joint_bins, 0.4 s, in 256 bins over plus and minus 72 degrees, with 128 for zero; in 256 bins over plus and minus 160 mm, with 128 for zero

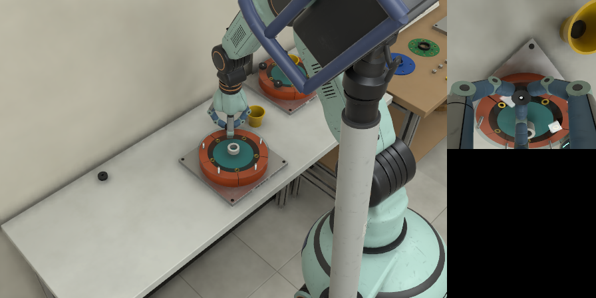R joints 15 29 112 4 32 153, 427 -115 893, 0 0 -100, -99 -16 0, 21, tips 0 -19 132, 16 8 132, -16 9 132. Torso joints 288. Base. Camera -211 755 1932, 42 -55 -72, -79 -61 1

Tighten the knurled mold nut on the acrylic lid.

128 128 128 128 128 128 51 128 122 129 137 132 131 120 133 131 128 128 128 128
